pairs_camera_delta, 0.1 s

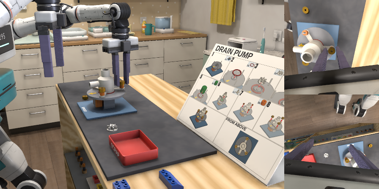R -266 -83 873, 0 95 32, -4 -32 95, 128. L -78 -50 1100, 0 95 32, 81 -19 55, 31. Camera 416, 0 -95 -32

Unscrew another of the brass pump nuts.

L: position x=+0 y=-1 z=+1 rotation rx=+0.1 ry=+10.4 rz=+3.5
